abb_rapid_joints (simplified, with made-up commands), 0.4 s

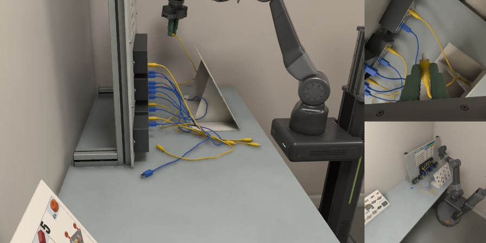R joints 22 38 43 -5 89 28, 609 -317 323, 11 -14 -98, -77 -64 1, 12. Torso joints 437. Base. Camera 714 1318 613, -9 -91 -40, -100 9 2
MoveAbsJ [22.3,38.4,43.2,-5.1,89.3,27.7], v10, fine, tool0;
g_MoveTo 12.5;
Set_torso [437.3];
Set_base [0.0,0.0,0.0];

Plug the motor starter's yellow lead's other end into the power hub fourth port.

MoveAbsJ [13.6,35.7,49.1,-2.2,85.4,13.0], v300, fine, tool0;
g_MoveTo 0.0;
Set_base [0.1,0.0,0.0];
